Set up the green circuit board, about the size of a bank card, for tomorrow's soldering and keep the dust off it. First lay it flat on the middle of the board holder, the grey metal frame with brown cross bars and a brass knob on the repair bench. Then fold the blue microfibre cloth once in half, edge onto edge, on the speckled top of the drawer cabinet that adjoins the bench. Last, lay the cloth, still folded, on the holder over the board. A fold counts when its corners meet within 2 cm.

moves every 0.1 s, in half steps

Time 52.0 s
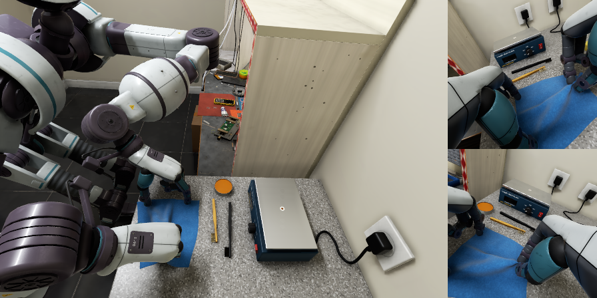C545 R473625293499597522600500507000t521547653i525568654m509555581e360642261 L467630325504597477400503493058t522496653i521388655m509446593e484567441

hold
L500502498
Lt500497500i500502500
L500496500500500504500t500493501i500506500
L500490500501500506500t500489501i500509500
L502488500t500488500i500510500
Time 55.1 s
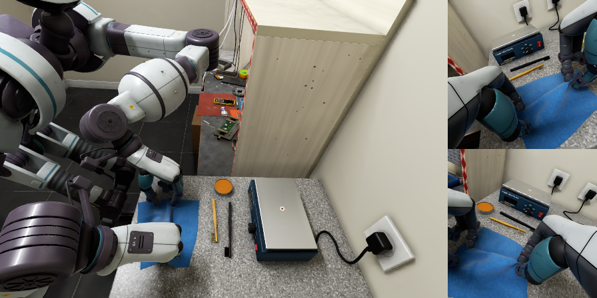C545 R473625293499597522600500507000t521547653i525568654m509555581e360642261 L465630325501597478400500493011t522464653i523420655m509446593e484568440

L508504501t501488497i502510497m500501496
L508504501t500489497i501510497m500501496
L508502501m500500496
Lt499500500i500499501m500500496
L502498500t499505502i499495502m500500496
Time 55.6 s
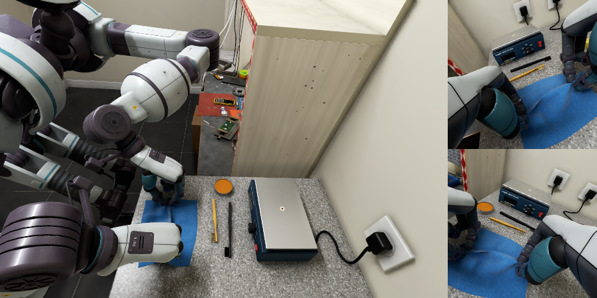C545 R473625293499597522600500507000t521547653i525568654m509555581e360642261 L467631325502597478400500493000t522454651i525429652m509446586e484568441

Lm500500496
L502500500t500503501m500499497
Lm500499499
L500500500m500499501
L500496500t500502501i500498501m500500503
L500492500t500506501i499495501
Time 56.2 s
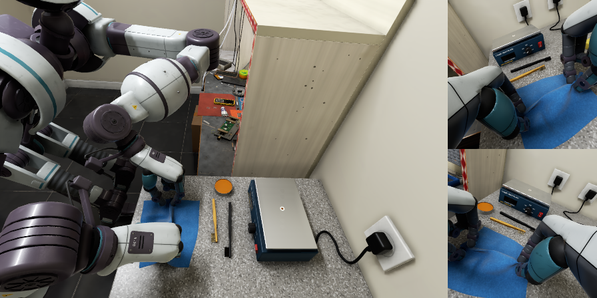C545 R473625293499597522600500507000t521547653i525568654m509555581e360642261 L467630325502597478400500493002t522458652i524425654m509445584e484568441

L504492500t500507501i499494501m500502506
L504496500
L506500501t500503500m500501504
L506500501m500499503
L506502501
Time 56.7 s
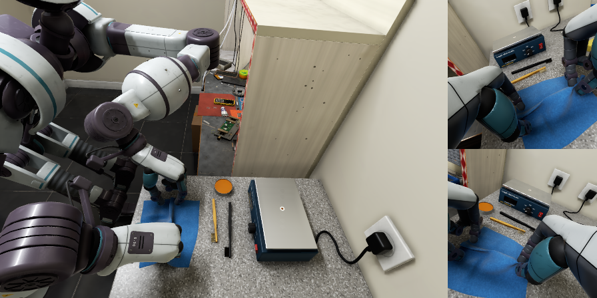C545 R473625293499597522600500507000t521547653i525568654m509555581e360642261 L468629325502597478400500493011t521465653i523419655m509447591e484567442

L504504500e500496502
L502508500e500496500
L500508500
hold
hold
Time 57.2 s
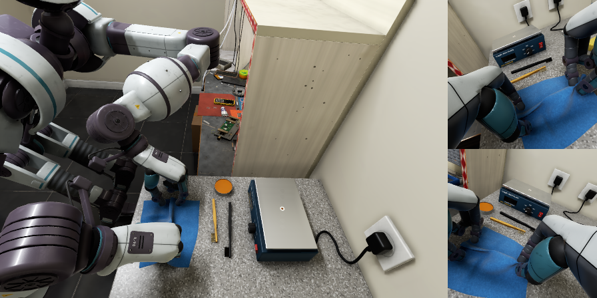C545 R473625293499597522600500507000t521547653i525568654m509555581e360642261 L469630325501597478400500493012t522465653i523419655m509446592e484567442

hold
L500498498t499505501i499497500
L500494498t499508501i499495500
L498494500500500498500
L496498500t500502500
hold
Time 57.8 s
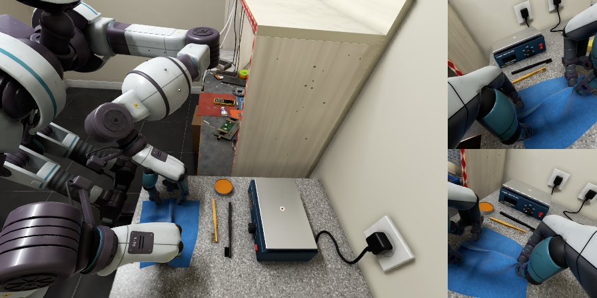C545 R473625293499597522600500507000t521547653i525568654m509555581e360642261 L468629325502597478400501493021t521471654i522414655m509446592e484567441

L498504500
L498506500
L500506500t500498500i500501500
L502506500
L506504499t500496500i500503500
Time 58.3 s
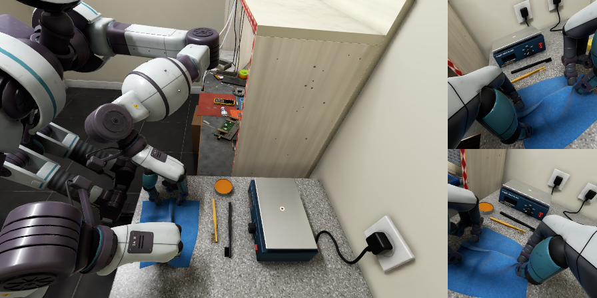C545 R473625293499597522600500507000t521547653i525568654m509555581e360642261 L468630325502597477400500493020t521470654i522415655m509446592e484567441

L510506501t501494499i501504499
L512506501t500497500i500502500
L512504501t500498499
L510504501
hold
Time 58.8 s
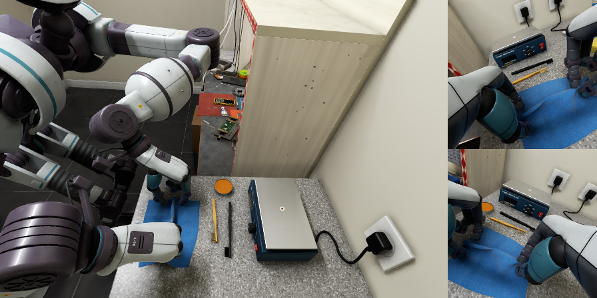C545 R473625293499597522600500507000t521547653i525568654m509555581e360642261 L470630325502597477400500493015t522467653i523417655m509446592e484568443

hold
Lt499500500
hold
Li500503500
L504504500t500497501i501506500
L506504499i501506500
L508504501t500496500i501506500
L508504501t500494500i501506500
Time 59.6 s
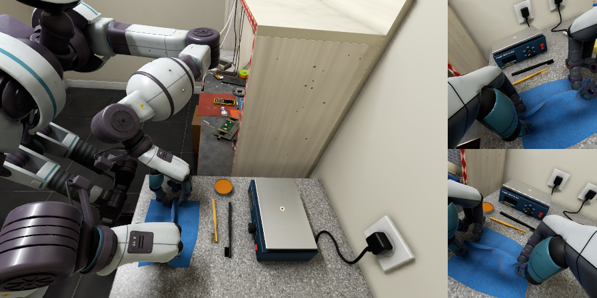C545 R473625293499597522600500507000t521547653i525568654m509555581e360642261 L472630326502597477400500493009t522464654i524425655m509446592e485568443

L508504499t499494500i500506500
L506504499t499495500i500506500
L504504500t499494500i501506500
L504504502t499494500i501506500
L504504502t499494499i501506499
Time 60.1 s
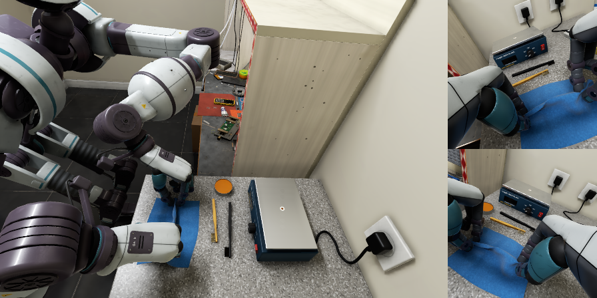C545 R473625293499597522600500507000t521547653i525568654m509555581e360642261 L473630326502597477400500493000t522456654i525433656m509446592e485568444

L504504500t500493499i501506498
Lt500494500i501505499
Lt500497499i500503499
Lt500492497i501509497m500500498
L502502500t501487495i502514495m500501496
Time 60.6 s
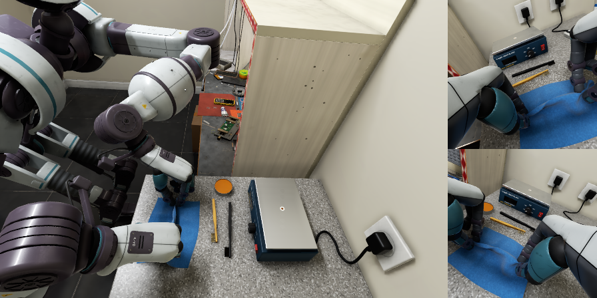C545 R473625293499597522600500507000t521547653i525568654m509555581e360642261 L473630325502597477400501493000t522454654i525435655m509446591e485568444

L500496500i503514495e500490500
L500490500t501486496m500500496
L498484500i502514495m500500496
L500480500m500500496
L500482500m500500496
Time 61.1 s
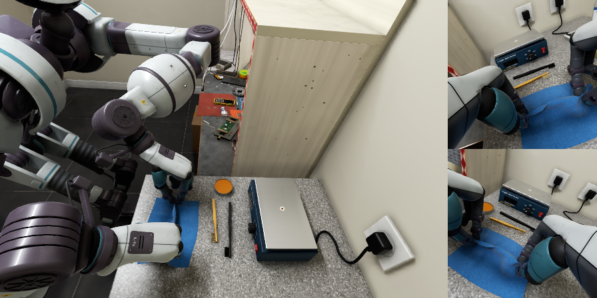C545 R473625293499597522600500507000t521547653i525568654m509555581e360642261 L473627325502597477400501493000t522454654i525435655m509447584e485566444

L500484500m500500496
Lm500500496
Lm500499497
hold
Lm500498499
hold
Lm500499499
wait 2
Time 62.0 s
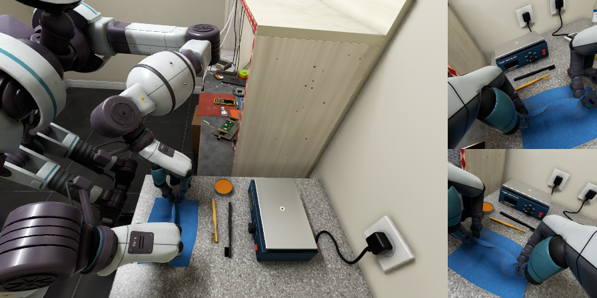C545 R473625293499597522600500507000t521547653i525568654m509555581e360642261 L473625326502597478400501493000t522454654i525435655m509444579e485565444

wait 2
L502496500500500504500t501487496i502513496m500500501
L502492500499500506500t500493497i501506498m500501505
L498492500t500501499i500495500m500501510
L490494501t500504499i498487501m499499509
L478496500t500505500i499490500m499499508e497492488
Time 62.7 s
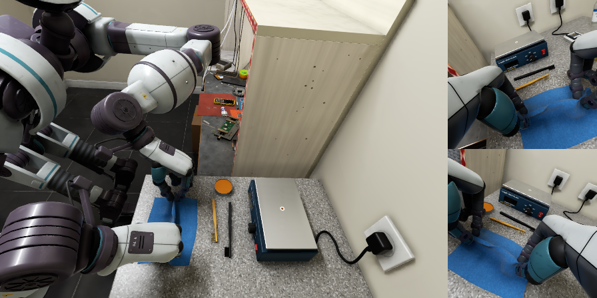C545 R473625293499597522600500507000t521547653i525568654m509555581e360642261 L472624326500597477400498493000t522455653i525430655m509445588e485565444

L468502500m500501505e496492484
L464512500t500501500i500500499
L466522500
L476524499
L486524498
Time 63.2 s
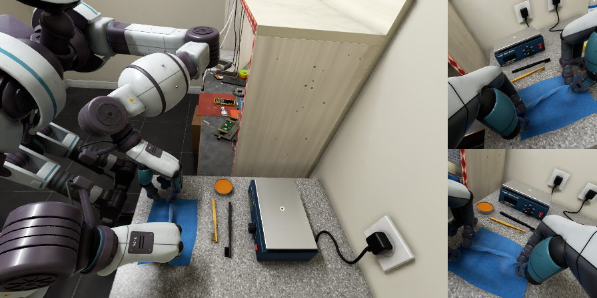C545 R473625293499597522600500507000t521547653i525568654m509555581e360642261 L464627326500597477400498493002t522458653i524425655m509446593e484566441

L494520499
L496518500
L494510501
L490504499
L483504496t500499500i500501500
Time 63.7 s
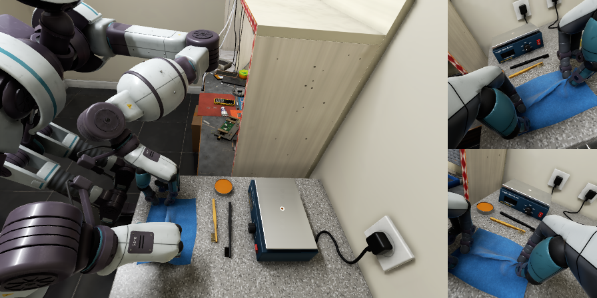C545 R473625293499597522600500507000t521547653i525568654m509555581e360642261 L462630325500597477400498493002t522458653i524426654m509446593e484569440

L477504494t500495499i500505499m500500497
L473504495t500492498i501507498m500501496e496496482
L473502495m500500496
L473502495t500498500i500501500m500500496
L473500495t500502501i500498501m500500496
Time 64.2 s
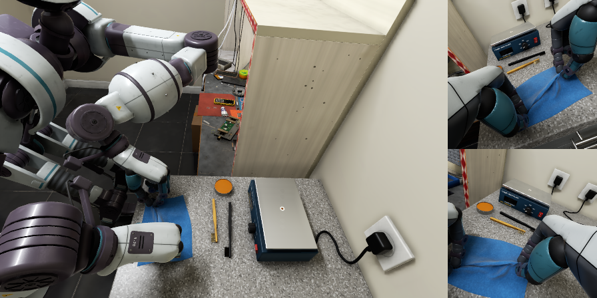C545 R473625293499597522600500507000t521547653i525568654m509555581e360642261 L456631324500597477400498493000t522451651i525432653m509446588e483568436

L475500495t500503501m500500496
L479502494i500498501m500499498
L488502497t500502501m500499500
Lm500500502
Lm500500503
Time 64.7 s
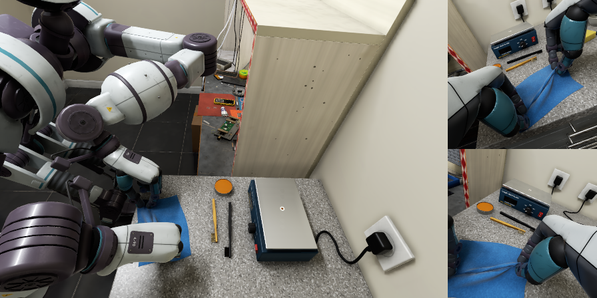C545 R473625293499597522600500507000t521547653i525568654m509555581e360642261 L452630323500597477400498493000t522454653i525429654m509445585e482569433

Lm500500504
L500502500502500500500t499501500i499499500
L502498500502500498500t499511502i498489502m500500503
L504494502502500496500t499530502i497471502m500500503
L506494503500500496500t500540500i498468501
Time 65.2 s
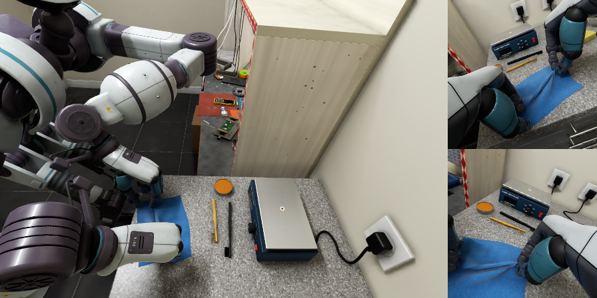C545 R473625293499597522600500507000t521547653i525568654m509555581e360642261 L452630323501597478400500493015t521466655i523416656m509446590e482568432

L506496501t500532498i498469498m500500502
L506498501500500498500m500500502
L506500501
L506500501t500502500i500498500
L506500501
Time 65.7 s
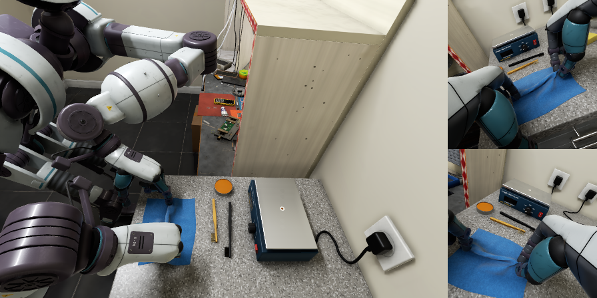C545 R473625293499597522600500507000t521547653i525568654m509555581e360642261 L454629324503597477400501493062t521498653i521386655m509446593e482568433

L508498501
L508500501e500492504
L506502501500500502500
L506504503500500504500
L506506503500500504500
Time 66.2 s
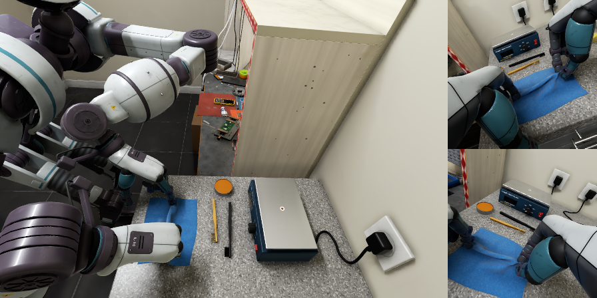C545 R473625293499597523600500507000t521547653i525568654m509555581e360642261 L455629324502597478400500493062t521498653i521386655m509446593e483567435

R500500500 L508508501500500504500
L506506499
L506504501
L506504501
L508504501
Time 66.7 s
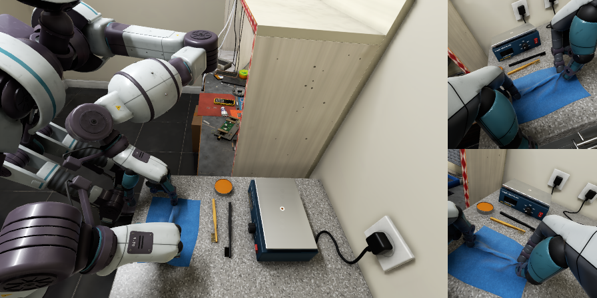C545 R473625293499597522600500507000t521547653i525568654m509555581e360642261 L457630324501597478400499493062t521498653i521386655m509446593e483568436

L508504499
L506504499
L506504501i500500499
L508504501
L508504501
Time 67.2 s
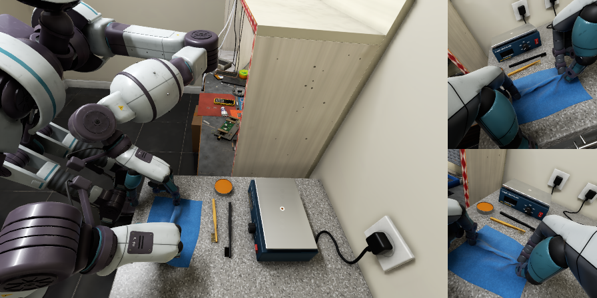C545 R473625293499597522600500507000t521547653i525568654m509555581e360642261 L459630324501597478400499493062t521498653i521387654m509446593e483568437

L508502501i500499500
L506502499
L506502499i500499500
L506502501
L508504501
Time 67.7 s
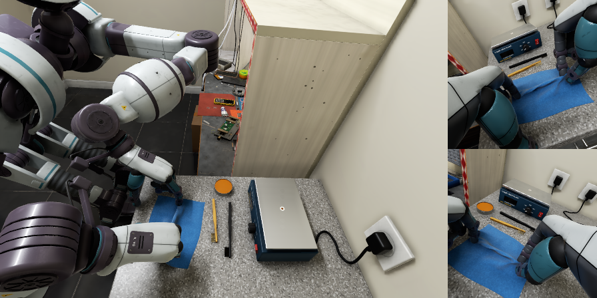C545 R473625293499597522600500507000t521547653i525568654m509555581e360642261 L460630325500598478400499493062t521498653i522386654m509446593e484568438

L508504499i500499501
L508502499
L508502499
L508504501
L506504501
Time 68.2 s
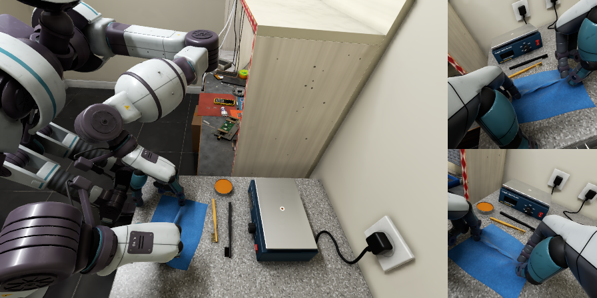C545 R473625293499597522600500507000t521548653i525568654m509555581e360642261 L462630325501597478400499493062t521498653i522385655m509446593e484568439

L506504501
hold
Li499500499
L502504500
hold
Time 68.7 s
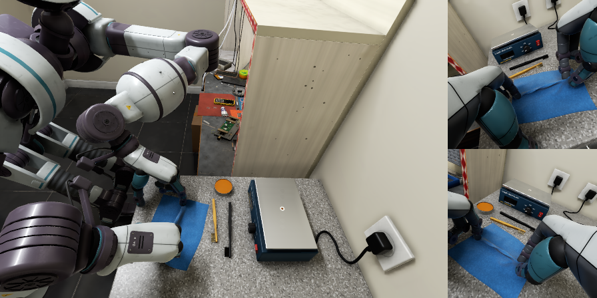C545 R473625293499597522600500507000t521548653i525568654m509555581e360642261 L463630325501597478400499494062t521498653i522386654m509446593e484568439

L500502500t500498500i499502500
L500494500498500504500t500494500i499505500e500494504
L500484500499500506500t500491500i499509500
L500476502t500489500i500511500
L500474500t500489500i500511500
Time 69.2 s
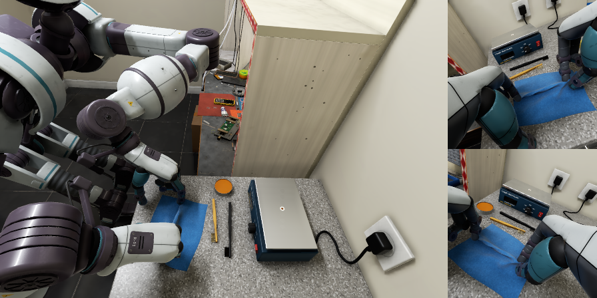C545 R473625293499597523600500507000t521548653i525568654m509555581e360642261 L463627325498597477400497494049t521490653i521395654m509446593e484567440

L500476500t500489500i500510500
L500482500t500490500i501510500
L498488500t500492500i500505500
Lt500498500i500504500
L496498498t500498500i500503500
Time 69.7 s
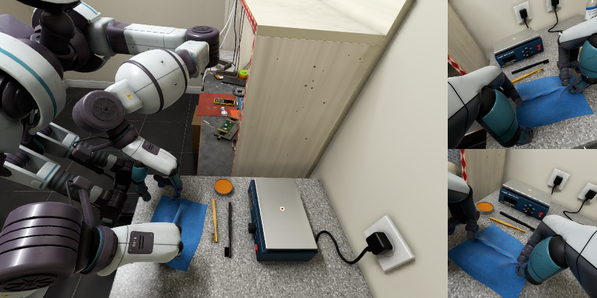C545 R473625293499597522600500507000t521548653i525568654m509555581e360642261 L463623325498597477400496493029t521476653i522407654m509446593e484565440

L494500499t501500500m500500499
L494502499t501495499i501506499m500500497
L494504501t500501500i500499500m499500500
L496510500t500497500i500503500m499500500
L498516500t499501501i499498501m500500502
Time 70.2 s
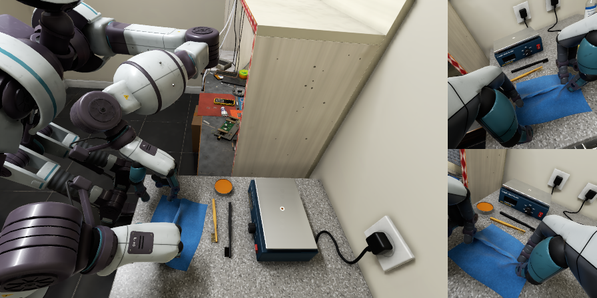C545 R473625293499597522600500507000t521548653i525568654m509555581e360642261 L461624325498597477400496493026t522475653i522410654m508446592e484566440

L498520500e500506498
L498522500e500504498
L500520500
L500516500
L500512502
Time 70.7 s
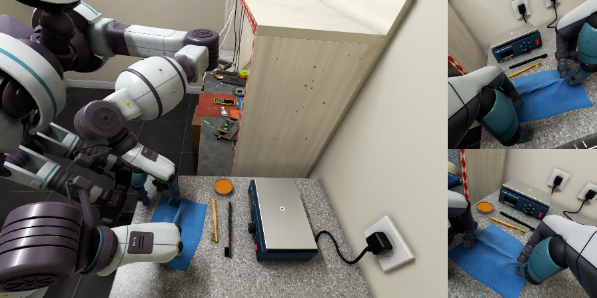C545 R473625293499597522600500507000t521548653i525568654m509555581e360642261 L461629325498597477400496494027t521475654i522409655m509446593e484568439

L500510500
L496506500
L490504499
L482504498
L477504496
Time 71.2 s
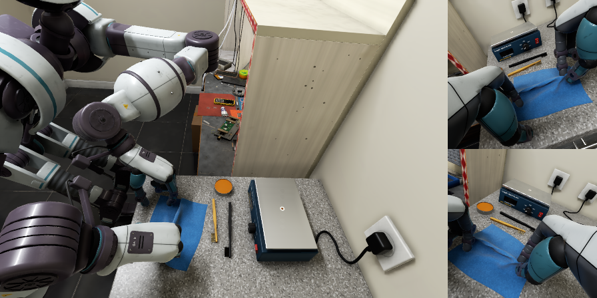C545 R473625293499597522600500507000t521548653i525568654m509555581e360642261 L459630325498597477400497493027t521475654i522409655m509446593e484569438

L475504497
L475504497i500501499
L473504497e496498484
L475504497
L477504496
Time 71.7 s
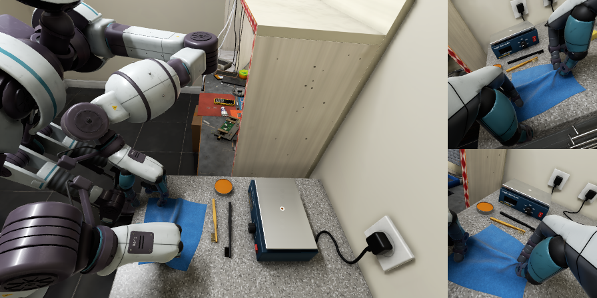C545 R473625293499597522600500507000t521548653i525568654m509555581e360642261 L453630324498597477400497493027t521475654i522410654m509446593e483569434

L479502496
Li500500501
hold
hold
L500504500
L500502500t500497500i500502500
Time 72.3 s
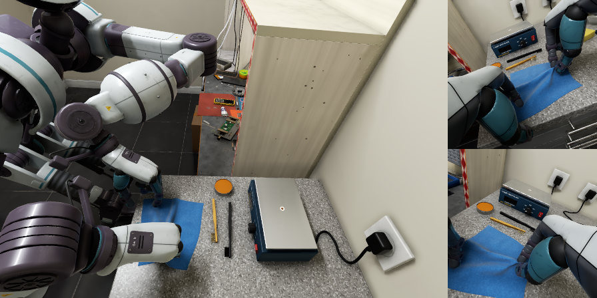C545 R473625293499597522600500507000t521548653i525568654m509555581e360642261 L451630323498597477400497493027t521475654i522409655m509446593e482569433

L500496500502500498500t500493500i500505500
L502488500501500494500i500506500
L512484501t500494500i501506500
L522484502t500498500i500502500
L537488504t501495499i501505499m500500499e504486522
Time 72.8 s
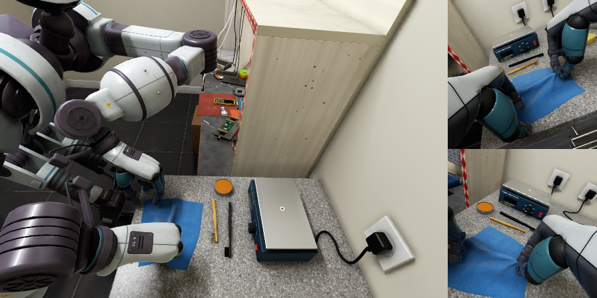C545 R473625293499597522600500507000t521548653i525568654m509555581e360642261 L454627324501597478400500493016t521467654i523416655m509446593e482567433

L549494505t500498500i500502500m499500500
L551500506t500497499i500503499m500500499
L545504505t500494499i501506499m500500497
L537508504t500501500i500500501m500500501
L523512504i500498501
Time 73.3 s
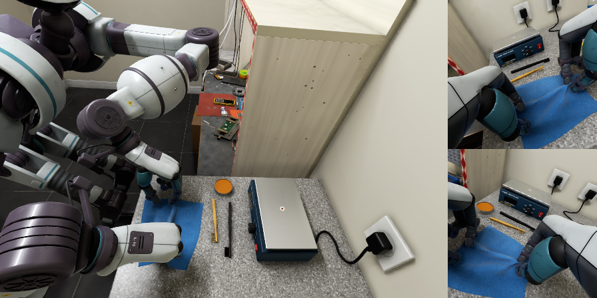C545 R473625293499597522600500507000t521548653i525568654m509555581e360642261 L465628325501597478400499493010t522463653i523420655m508446592e484566440

L510514503m500500502e500500504
L504514502
L500512500
L500508500t500498500i500502500
L502504500t500496499i500504499m500500499
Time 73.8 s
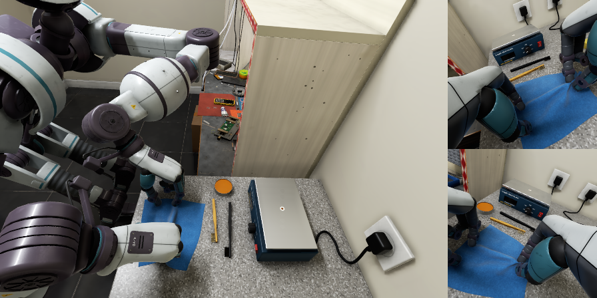C545 R473625293499597522600500507000t521548653i525568654m509555581e360642261 L466630325501597478400499493012t522465653i523419655m508446593e484567441

L506504499t500492498i500507498m500500496
L508504499t500488497i501510497
L508504499i501509498m500500496
L506502501t501494499m500500496
L506500501t500501501i500499501m500500496
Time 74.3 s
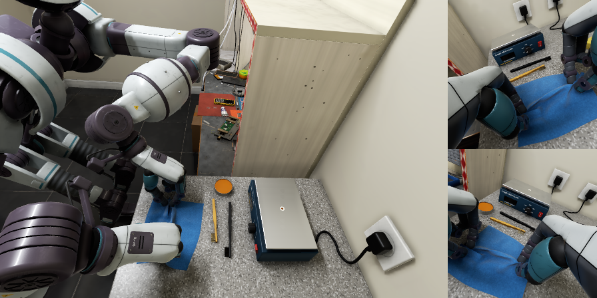C545 R473625293499597522600500507000t521548653i525568654m509555581e360642261 L468631325501597478400499493000t522453651i525431652m509446587e484568441

Lt500504502i499495502m500500496
Lt499505502
L500494500t500508501i499493501m500500501
L500490500t499514501i498487501m500501504
L500490500t500517501i498484501m500502506
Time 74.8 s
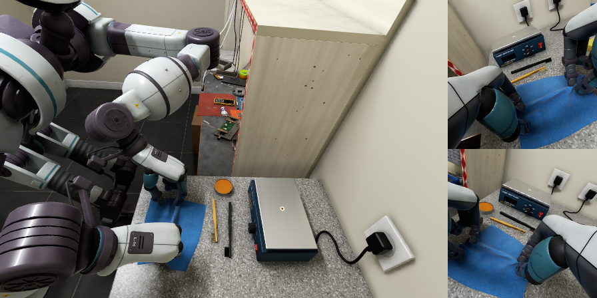C545 R473625293499597523600500507000t521548653i525568654m509555581e360642261 L468629325501597478400500493013t521465653i523418655m509446587e484567442

L500494500t499514501i498487501m500502505
L502496500t500508500i499493500m500500503
Lt500503500m500499502
L502500500
L502502500m500499502
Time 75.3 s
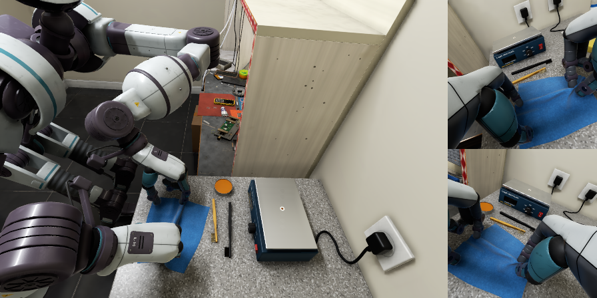C545 R473625293499597522600500507000t521548653i525568654m509555581e360642261 L468629325501597478400500493028t521476653i522408655m509447592e484567442

hold
Lm500499501
hold
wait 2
L498498500501500490500
L496496500502500480500
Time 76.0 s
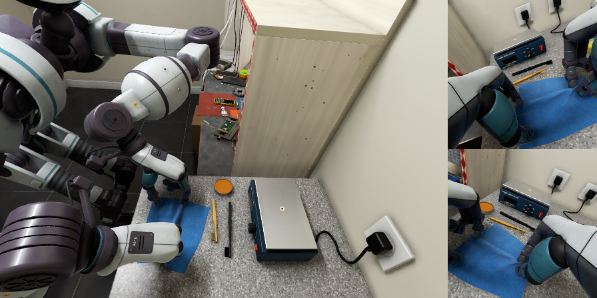C545 R473625293499597522600500507000t521548653i525568654m509555581e360642261 L469629325506597478400504494029t521476653i522408655m509446593e484566441

L494496499502500478500
L496500498500500482500e496502480
L498506498501500488500e499522488
L500508500e499530494
L494504501e500520496
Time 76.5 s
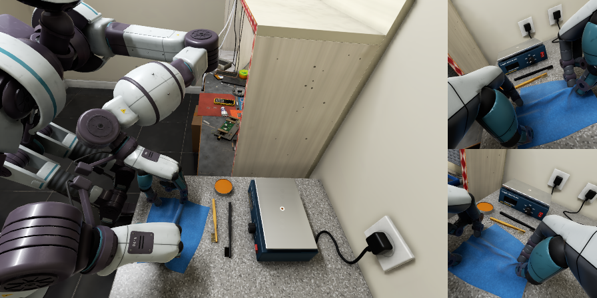C545 R473625293499597522600500507000t521548653i525568654m509555581e360642261 L468629325517596478401516493028t521476653i522408655m509446593e483568437

L486504500e499510494
L480504498
L477502496
L477502496
L479502496t499500500i500503500
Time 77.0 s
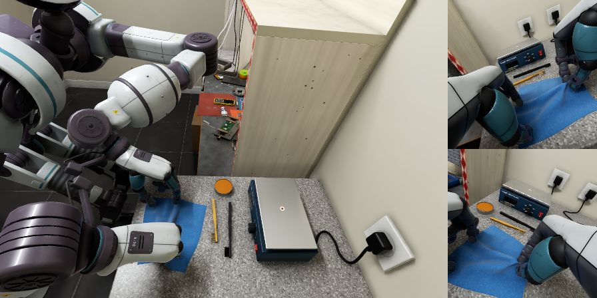C545 R473625293499597522600500507000t521548653i525568654m509555581e360642261 L463629325517596478401516493027t522474653i522408655m509446593e483569435

L486494500500500504500t500496500i501506500
L496486500501500508500
L508484501500500514500t500496500i501506500
L516490500498500518500t500497500i501505500e507506529
L522498502498500518500t499497500i500504500
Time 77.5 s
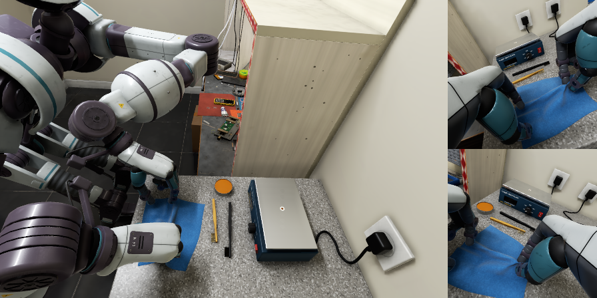C545 R473625293499597523600500507000t521548653i525568654m509555581e360642261 L464626325506597478400505493018t522469653i523417655m509446593e483571437

L525502503498500516500t500497500
L521504504t500498500i500503500
L516504502t501495499i501507499m500500497
L510502501500500500500t500499500i500500499m499500500
Li500498500m500500501
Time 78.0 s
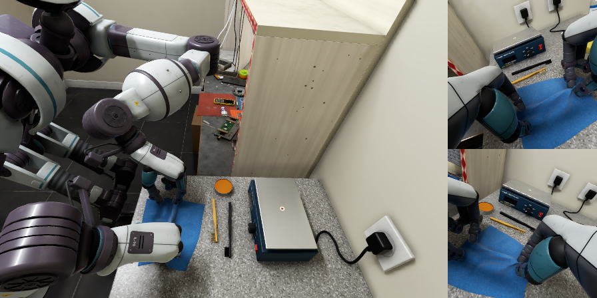C545 R473625293499597522600500507000t521548653i525568654m509555581e360642261 L468627325501597477400499493012t522465653i523421654m508446592e484573442

hold
hold
L502496500
L506492499
L510492501
L510500501
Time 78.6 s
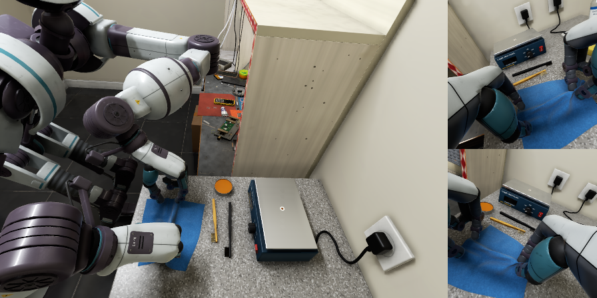C545 R473625293499597522600500507000t521548653i525568654m509555581e360642261 L469626325501597477400499493013t522466653i523419655m509446593e485573442

L508512501
L504520500
L500520500e500504500
L498516500
L498510500
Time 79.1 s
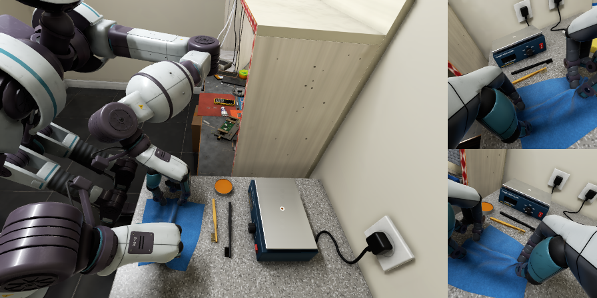C545 R473625293499597522600500507000t521548653i525568654m509555581e360642261 L470630325501597477400499493013t522466653i523419655m509446593e485574443

L500506500
hold
L500504500
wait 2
Lt499504500i499496500
hold
Lt499505501
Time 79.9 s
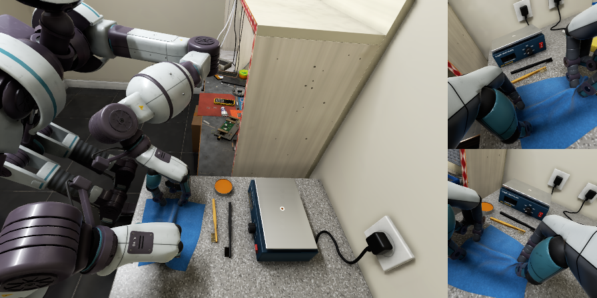C545 R473625293499597522600500507000t521548653i525568654m509555581e360642261 L470630325501597477400499493016t521467653i523416655m509446593e485574443

hold
Lt499507501i499496500
Lt500508500
hold
Lt500506500i500499500
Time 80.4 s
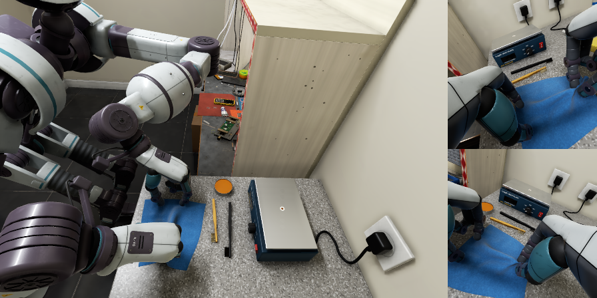C545 R473625293499597522600500507000t521548653i525568654m509555581e360642261 L470630325501597477400499493023t521473653i522413654m509446593e485574443

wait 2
Lt499502501
Lt500498500i500502500
Lt500494499i500505499m500500497
Lt500492499i501507499m500501496
Lt500494499i501504499m500501496
Lt500498500i500501500m500500496
